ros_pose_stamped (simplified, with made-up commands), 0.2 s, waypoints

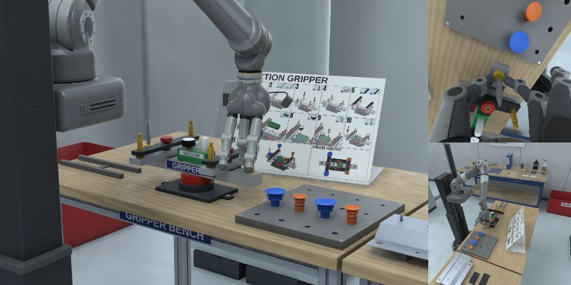R 470 -186 119, -3 -1 -100, -96 -29 3, 21, tips 0 -25 175, 30 109 169, 0 19 177, -30 111 168. Base. Camera -924 -1084 555, 79 57 -24, 58 -81 -1
pose: {position: {x: 0.4699, y: -0.1863, z: 0.1192}, orientation: {x: 0.802, y: -0.596, z: -0.008, w: 0.014}}
gripper: {position: 0.0211}
thumb: {thumb_x: 0.0000, thumb_y: -0.0251, thumb_z: 0.1748}
index: {index_x: 0.0303, index_y: 0.1088, index_z: 0.1694}
middle: {middle_x: 0.0000, middle_y: 0.0192, middle_z: 0.1770}
ring: {ring_x: -0.0303, ring_y: 0.1109, ring_z: 0.1680}
base: {forward: 0.0000, left: 0.0000, turn_left: 0.000}

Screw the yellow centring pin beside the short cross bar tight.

pose: {position: {x: 0.4691, y: -0.1858, z: 0.1621}, orientation: {x: 0.803, y: -0.596, z: -0.009, w: 0.014}}
gripper: {position: 0.0307}
thumb: {thumb_x: 0.0000, thumb_y: -0.0311, thumb_z: 0.1749}
index: {index_x: 0.0303, index_y: 0.1138, index_z: 0.1664}
middle: {middle_x: 0.0000, middle_y: 0.0272, middle_z: 0.1770}
ring: {ring_x: -0.0303, ring_y: 0.1169, ring_z: 0.1640}
